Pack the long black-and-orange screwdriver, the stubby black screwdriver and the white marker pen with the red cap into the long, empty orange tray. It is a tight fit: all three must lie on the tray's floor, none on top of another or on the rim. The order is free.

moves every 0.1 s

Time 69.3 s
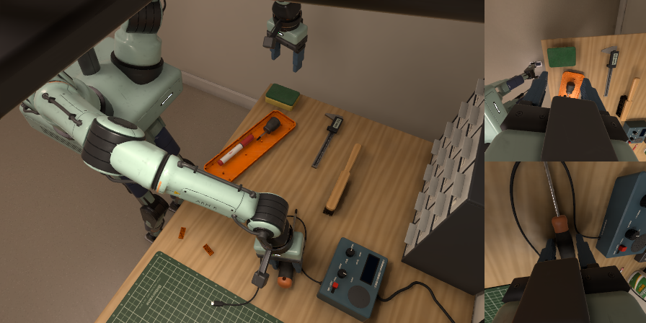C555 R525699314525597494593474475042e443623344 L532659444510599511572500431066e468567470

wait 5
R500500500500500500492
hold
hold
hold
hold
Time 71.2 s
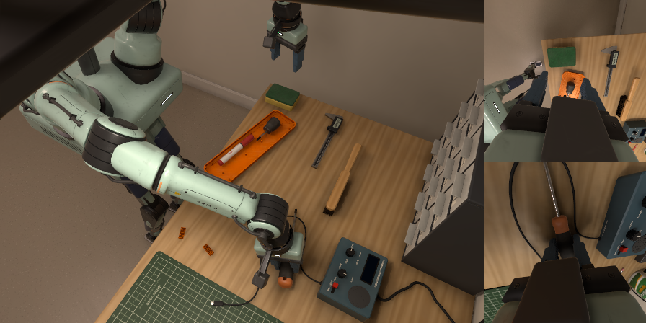C555 R525699314525597493593474475032e443623344 L532659444510599511572500431066e468567470

R497485504
R494474512
R491468520
R488466529501503500500e482460500
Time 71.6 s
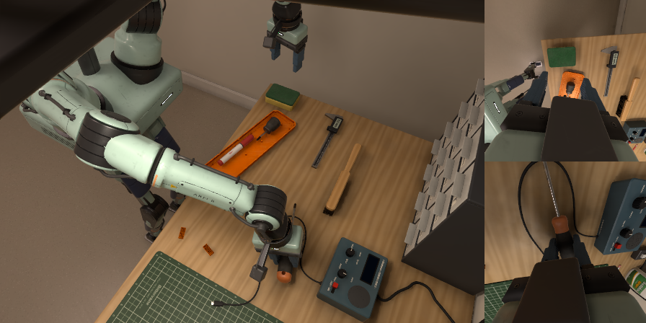C555 R523694317526596493593474475032e440617344 L532659444510599511572500431066e468567470

R487469534501505500500
R486474539501508500500
R485479542500510500500
R484484545500511500500
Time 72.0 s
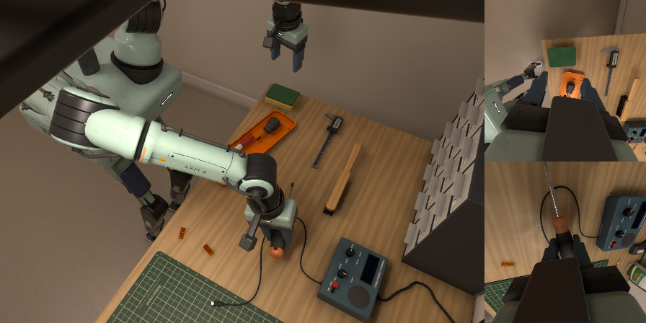C555 R520685328525596492591473469032e435605345 L532659444510599511572500431066e468567469

R483488546500512500500
R483491547500513500500
R483492548500513500500
R484494548500514500500
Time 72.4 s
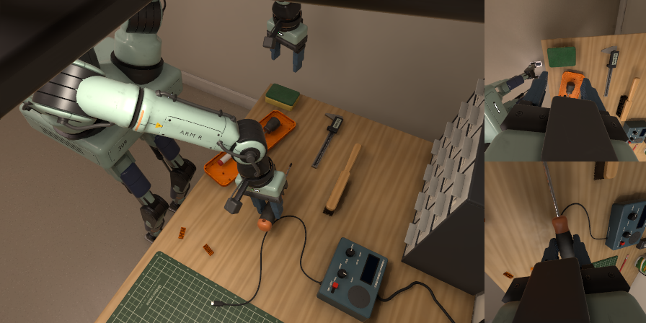C555 R515682342524596488586473457032e433594351 L532659444510599511572500431066e468567469

R484496548501514500500
R483498547501514501500
R483501546501514501500
R483502546500514501500
